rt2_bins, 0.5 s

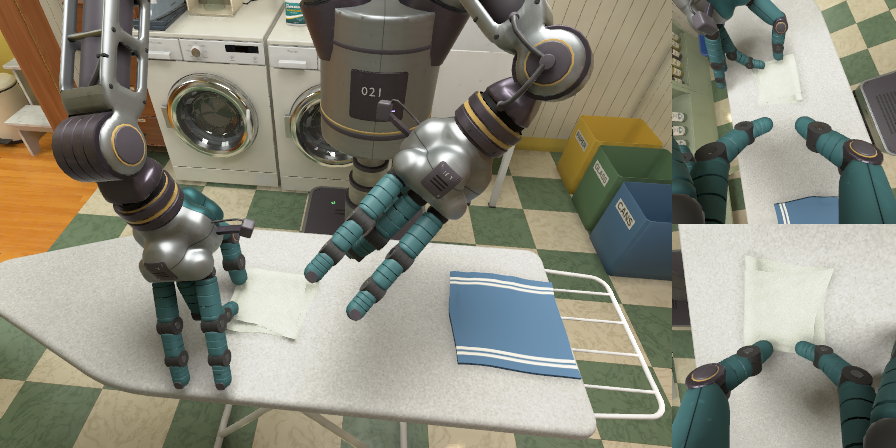R 780 -245 918, -14 26 -95, 99 0 -15, 34, tips 0 -32 232, 37 164 207, 0 30 235, -37 164 207. L 749 -16 1050, 6 -58 -81, -94 24 -25, 34, tips 0 32 232, 37 -164 207, 0 -30 234, -37 -161 210. Camera 1220 -24 1534, -71 -6 -70, -9 100 1

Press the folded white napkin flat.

0 115 98 195 142 98 127 212 128 128 128 128 128 128 128 126 128 128 127 129 128 128 128 128 128 128 212 128 128 128 128 128 128 128 128 128 128 128 128
